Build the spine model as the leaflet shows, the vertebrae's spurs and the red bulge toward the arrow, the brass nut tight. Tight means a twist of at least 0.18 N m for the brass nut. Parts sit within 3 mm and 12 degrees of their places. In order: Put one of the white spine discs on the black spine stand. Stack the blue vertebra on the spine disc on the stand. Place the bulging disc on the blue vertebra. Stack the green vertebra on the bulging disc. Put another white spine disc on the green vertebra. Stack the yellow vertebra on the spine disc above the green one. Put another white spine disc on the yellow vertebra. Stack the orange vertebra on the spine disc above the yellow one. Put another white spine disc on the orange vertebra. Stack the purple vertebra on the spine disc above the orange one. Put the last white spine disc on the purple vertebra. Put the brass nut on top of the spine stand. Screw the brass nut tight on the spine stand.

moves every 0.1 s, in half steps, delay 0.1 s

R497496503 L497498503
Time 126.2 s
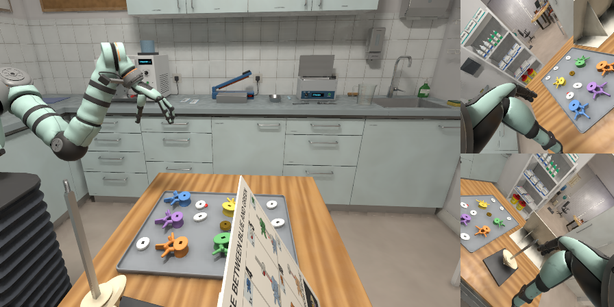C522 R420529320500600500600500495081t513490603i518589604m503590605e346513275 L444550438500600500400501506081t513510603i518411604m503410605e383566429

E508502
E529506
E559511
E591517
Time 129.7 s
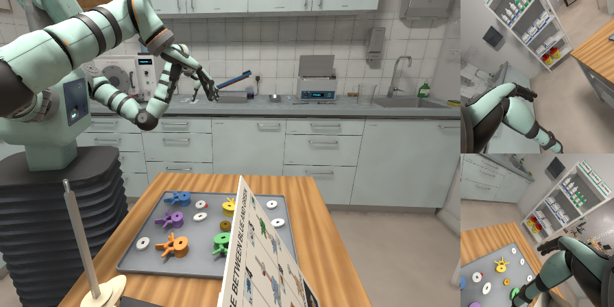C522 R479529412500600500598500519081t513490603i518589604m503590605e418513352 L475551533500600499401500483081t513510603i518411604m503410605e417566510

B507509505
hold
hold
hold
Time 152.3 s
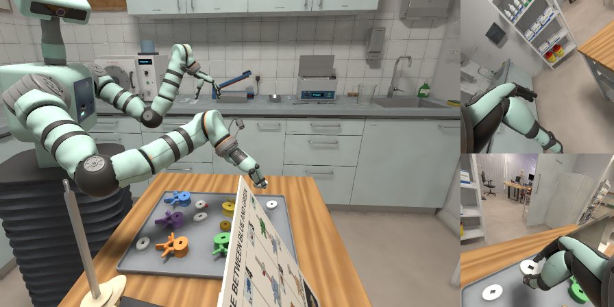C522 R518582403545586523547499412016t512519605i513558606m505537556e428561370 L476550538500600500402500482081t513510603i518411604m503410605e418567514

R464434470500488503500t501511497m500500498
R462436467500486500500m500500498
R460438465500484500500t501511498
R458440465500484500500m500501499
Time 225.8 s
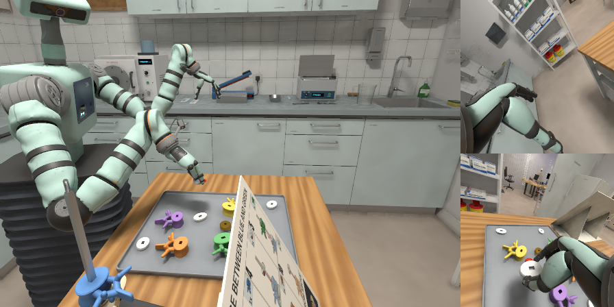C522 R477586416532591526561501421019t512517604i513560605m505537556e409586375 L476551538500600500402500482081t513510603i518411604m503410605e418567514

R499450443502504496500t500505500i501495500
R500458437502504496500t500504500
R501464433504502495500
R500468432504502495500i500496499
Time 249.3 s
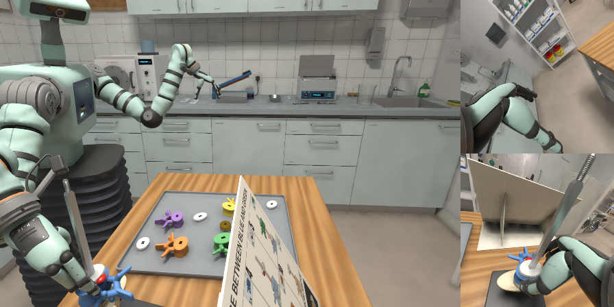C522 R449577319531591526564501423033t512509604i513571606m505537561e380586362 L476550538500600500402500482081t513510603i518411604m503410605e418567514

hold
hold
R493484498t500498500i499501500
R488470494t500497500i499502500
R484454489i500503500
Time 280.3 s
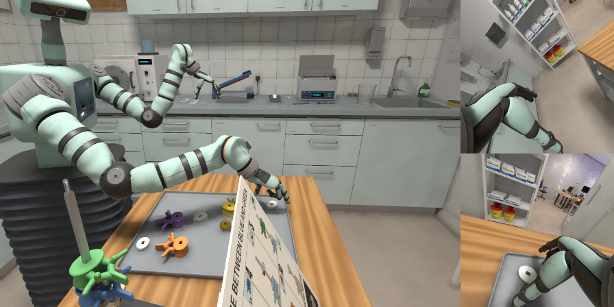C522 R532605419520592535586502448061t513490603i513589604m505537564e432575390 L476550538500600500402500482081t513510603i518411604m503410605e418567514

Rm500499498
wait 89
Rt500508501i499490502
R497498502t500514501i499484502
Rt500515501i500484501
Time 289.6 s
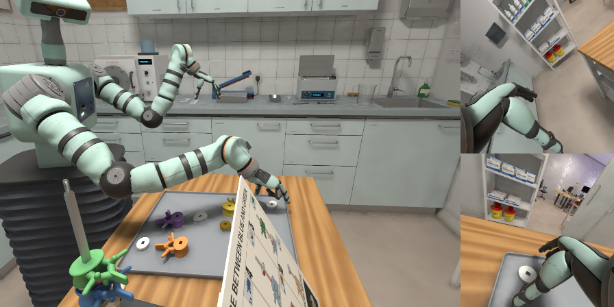C522 R532605419520592535586502448054t513494604i513584605m505536562e432575390 L476550538500600500402500482081t513510603i518411604m503410605e418567514

R496500501t500512500i500488500
R496500501t500502500i500499500
R497500502t500507500i500494500m500500499
R497500502t500504500i500497500m500501500
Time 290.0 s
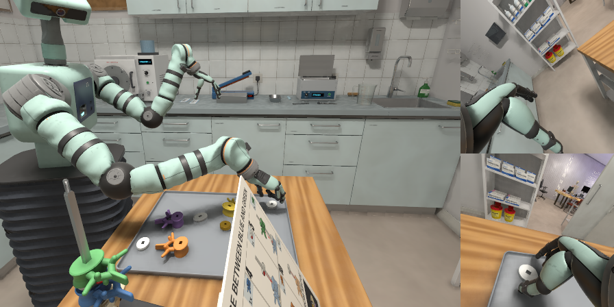C522 R531606419520592535586502448036t513506605i513571606m505536562e432575390 L476550538500600500402500482081t513510603i518411604m503410605e418567514

R497502502t500503500m500500499
R497504502t500499500m500500501
R498504501t500501500i500497500
R498504501502500499500t500507499i500492499m500500499
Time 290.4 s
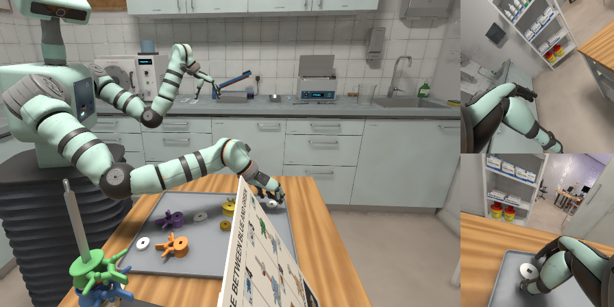C522 R531608419519592535586502448031t513509605i513568605m505537562e432576391 L476550538500600500402500482081t513510603i518411604m503410605e418567514

R497502502t500500499i500500499m501500500
R496502501t499500500i500503500m501500500
R497504502t500498500m500500501
R498504501
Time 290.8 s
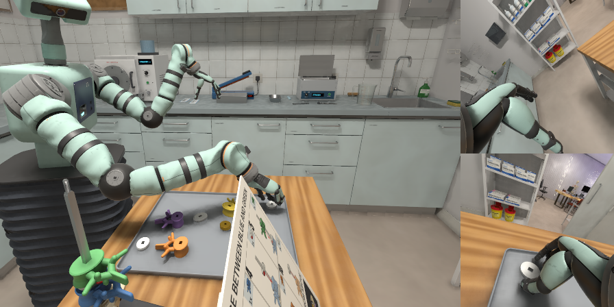C522 R531609419520591536586502448028t513511604i513566605m506537562e431576391 L476550538500600500402500482081t513510603i518411604m503410605e418567514

R498502501
R497502502
hold
R497498500
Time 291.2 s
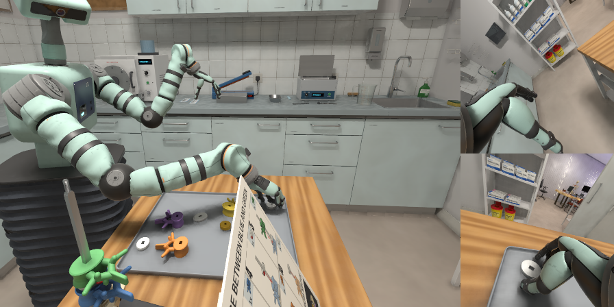C522 R531611419520591536586502448028t513511604i513567605m505537563e431577391 L476550538500600500402500482081t513510603i518411604m503410605e418567514

R497500500
hold
R497498502
R498498501
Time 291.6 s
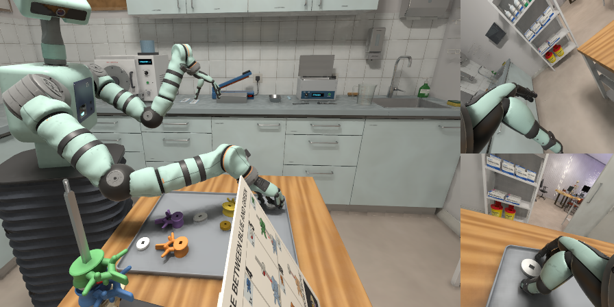C522 R531612419520591536586501448028t513511604i513567605m505537563e431577391 L476550538500600500402500482081t513510603i518411604m503410605e418567514

hold
R497500502
hold
R498496501
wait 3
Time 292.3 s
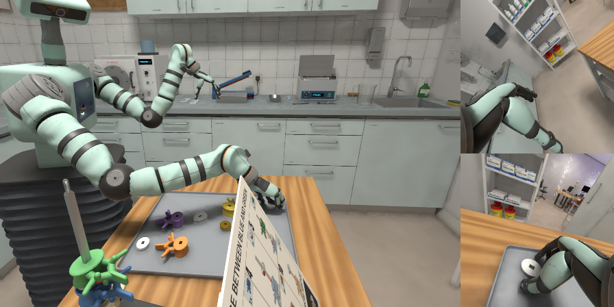C522 R531612419520591536586501448028t513511604i513567605m505537563e431577391 L476550538500600500402500482081t513510603i518411604m503410605e418567514

Ri500501500
hold
Rt500503500i500498500
R497498502t500505500i500495500
hold
Rt500504500i500495500
Rt500504500i500495500
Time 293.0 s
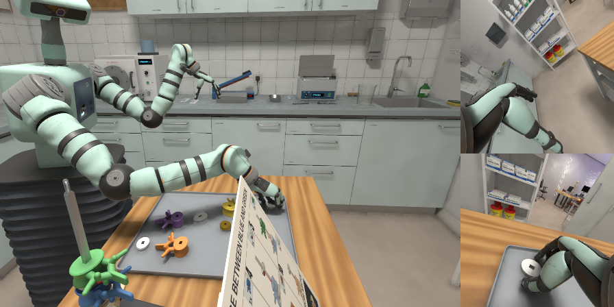C522 R531612419520591536586501448023t513515604i513564605m505537563e431577391 L476550538500600500402500482081t513510603i518411604m503410605e418567514

Ri500495500
Rt500503500i500495500
Rt500503500i500495500
Rt500504500i500495500
Rt500501500i500497499
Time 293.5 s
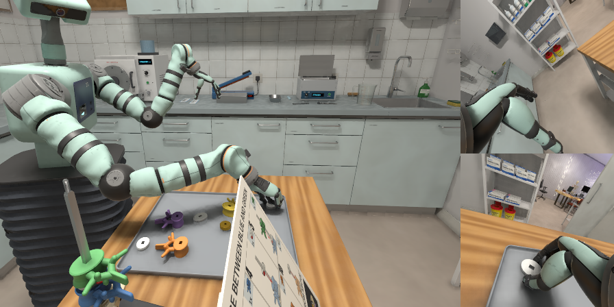C522 R531612419520591536586501448017t513519604i513560606m505537563e431577391 L476550538500600500402500482081t513510603i518411604m503410605e418567514

Rt500505499i500493498m500500498
Rt500508498i501490497m500500497
Ri501491498
Rt501509498i501491498m500500497
Rm500500497
hold
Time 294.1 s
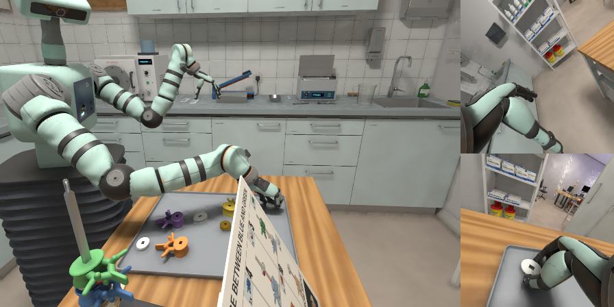C522 R531612419520591536586501448015t513520604i513558605m505537559e431577391 L476550538500600500402500482081t513510603i518411604m503410605e418567514

Rm500500497
hold
hold
Rt500509498m500500498
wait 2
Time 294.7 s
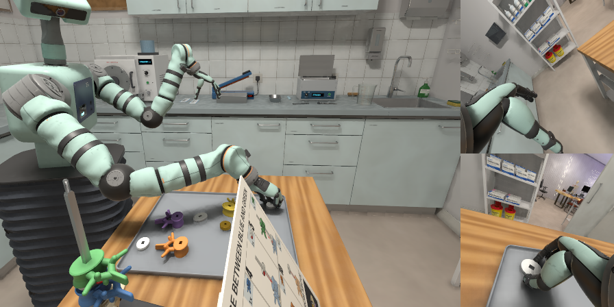C522 R531612419520591536586501448015t513520604i513558605m505537554e431577391 L476550538500600500402500482081t513510603i518411604m503410605e418567514

Rm500501498
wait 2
R496494501
R496490501
R498486501t501506499i501494499
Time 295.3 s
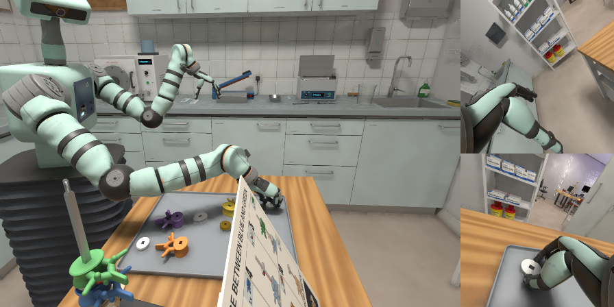C522 R531611419520591536586502448016t513520604i513558605m505538552e431577391 L476550538500600500402500482081t513510603i518411604m503410605e418567514

R498482501t500503500i500496500m500500502
R497476502m500499503
R497470502m500499503
R498458501
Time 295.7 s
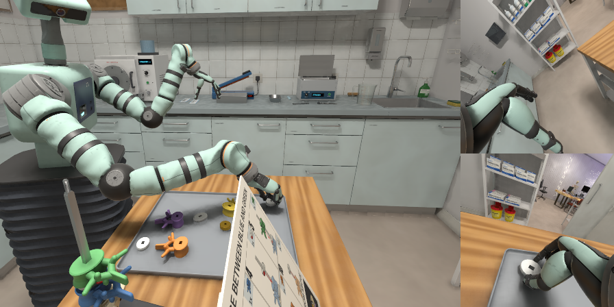C522 R531607419520591536586502448017t513519605i512559606m505537555e432576391 L476550538500600500402500482081t513510603i518411604m503410605e418567514

R497448500
R490436493
R482430483
R472436471500498500500t501505499m500500501
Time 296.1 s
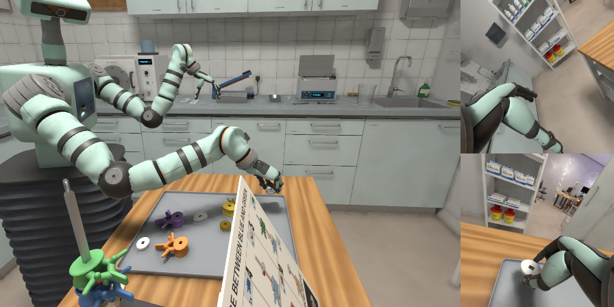C522 R530594417520591536586501448016t513519605i512559606m505537556e432573388 L476550538500600500402500482081t513510603i518411604m503410605e418567514

R462444461499496498500t501506499i501495499
R457452455497496500500t500507499i501494499m500501500
R455458449498496501500t500508498i501493498m500501499
R453462445500496500500i501492498m500500498
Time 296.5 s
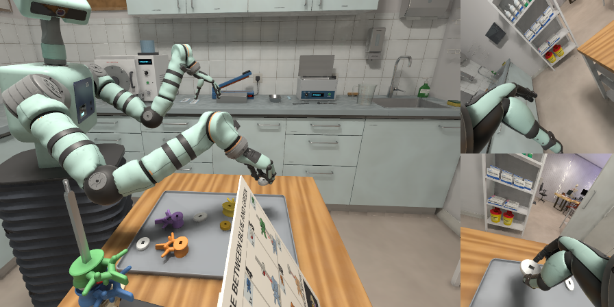C522 R521584407520591535587500451016t513520604i513559605m505537556e427573378 L476550538500600500402500482081t513510603i518411604m503410605e418567514

R450466445500496500500t501509498i501491498m500500498
R450468445500494500500m500500498
R451468447
R453468445498496501500
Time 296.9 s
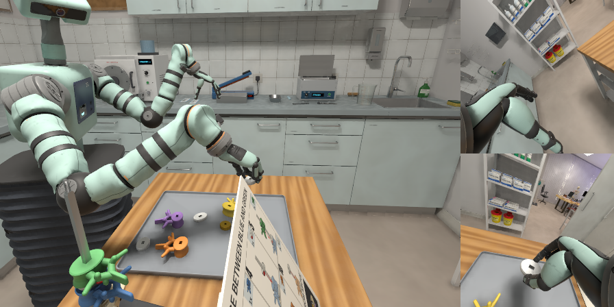C522 R511577395520591536588499453016t513520604i513558605m505537554e418571367 L476550538500600500402500482081t513510603i518411604m503410605e418567514

R453466445498496501500
R453466445500496500500
R454464447501496502500
R454462447501496502500
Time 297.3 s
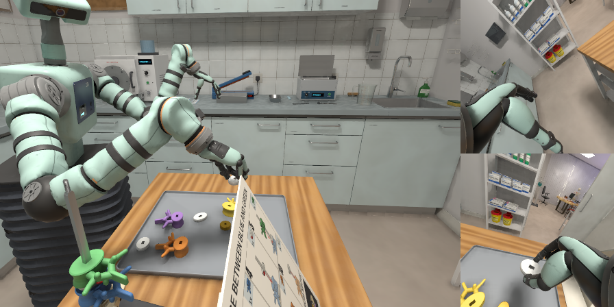C522 R501570382518591536590499456016t513520604i513558605m505537553e410568358 L476550538500600500402500482081t513510603i518411604m503410605e418567514

R454462447500496500500
R454460447498496501500
R455460449498496501500
R455458449500496500500
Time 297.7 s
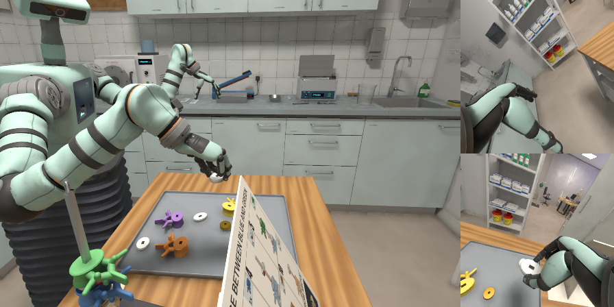C522 R491562370517591536591499459016t513520604i513558605m505537553e401563351 L476550538500600500402500482081t513510603i518411604m503410605e418567514

R455458449501496502500
R457458450500496503500
R457456450
R457454450500496500500e480482487
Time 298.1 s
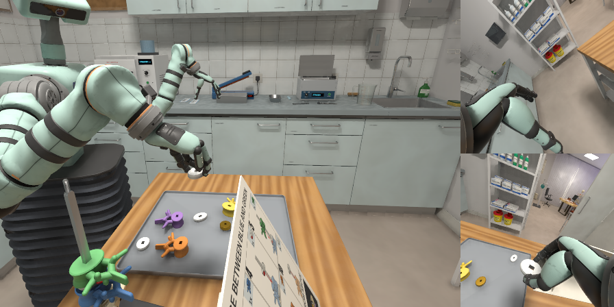C522 R482554359516591537592500461016t513520604i513558605m505537553e394557346 L476550538500600500402500482081t513510603i518411604m503410605e418567514

R456454453500496500500e481482489
R456456453498496501500e482474486
R457454450e483476488
R456454450501498502500
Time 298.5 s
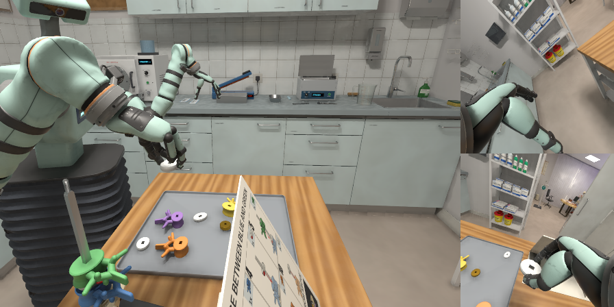C522 R473544348515592537593499464016t513520604i513558605m505537553e389553343 L476550538500600500402500482081t513510603i518411604m503410605e418567514

R457456450500496503500
R457456450498496501500
R455456451500496500500
R454458450
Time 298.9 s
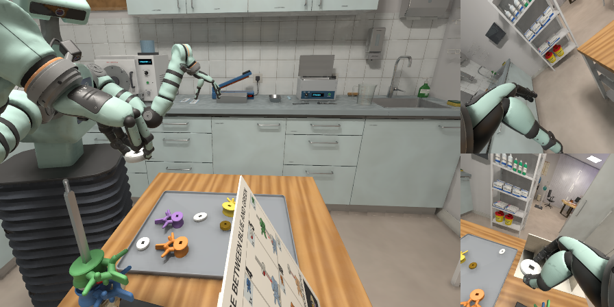C522 R463535336513591539594500467016t513520604i513558605m505537553e385547341 L476550538500600500402500482081t513510603i518411604m503410605e418567514

R454460450500496503500
R452464448
R455472449498498501500
R464494460498498501500e500498500
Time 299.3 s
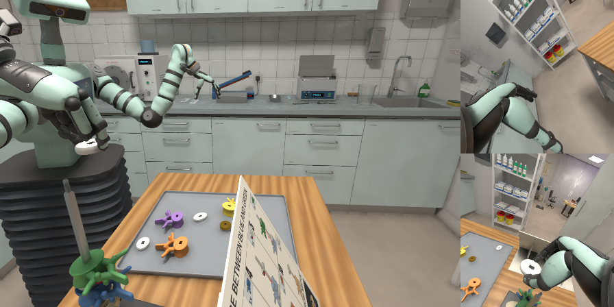C522 R454528324512591539595501469016t513520604i513558605m505537553e382540339 L476550538500600500402500482081t513510603i518411604m503410605e418567514

R474518472e501516502
R483526485
R490522493t500506499i501494499
R494512499t500503499i501497499m500500501
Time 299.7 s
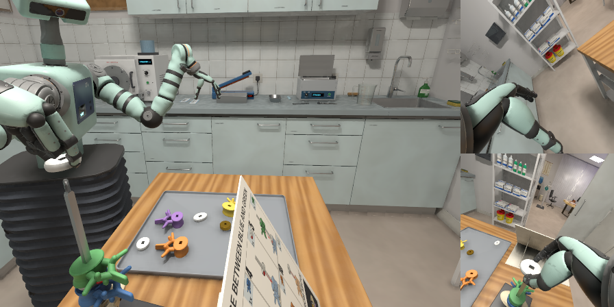C522 R450533320511591539595501470016t513520604i513558605m505537553e381544340 L476550538500600500402500482081t513510603i518411604m503410605e418567514

Rm500500502
hold
Rm500500502
hold
R497498500
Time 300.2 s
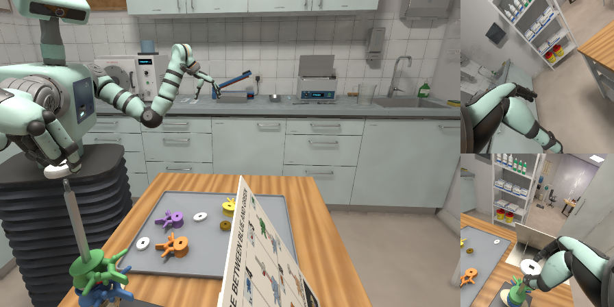C522 R450534320511592539595501470017t513519604i513559605m505537556e381545340 L476550538500600500402500482081t513510603i518411604m503410605e418567514

hold
R497500500
R497502500
R497504500
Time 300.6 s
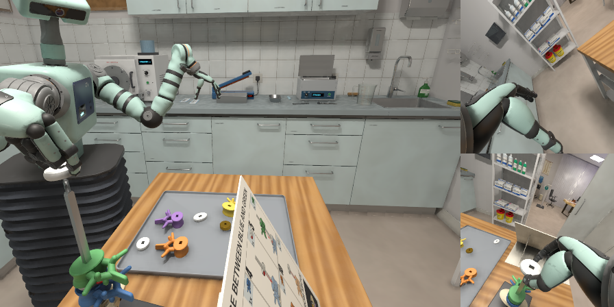C522 R450534319511592539595501470017t513519604i513559605m505537556e381545340 L476550538500600500402500482081t513510603i518411604m503410605e418567514

R497504500
R497502502
R497502502
hold
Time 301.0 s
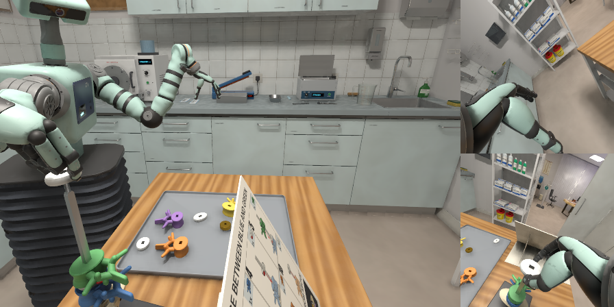C522 R450536319511592539595501470017t513519604i513559605m505537556e381546340 L476550538500600500402500482081t513510603i518411604m503410605e418567514

R496498501
R496498501
hold
R497498502
hold
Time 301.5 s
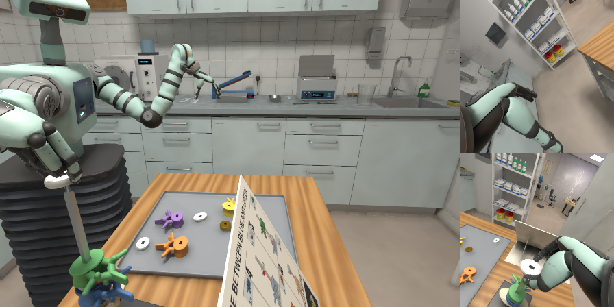C522 R450536319511592539595501470017t513519604i513559605m505537556e381547340 L476550538500600500402500482081t513510603i518411604m503410605e418567514

R497498502
R497500502
hold
R497498502
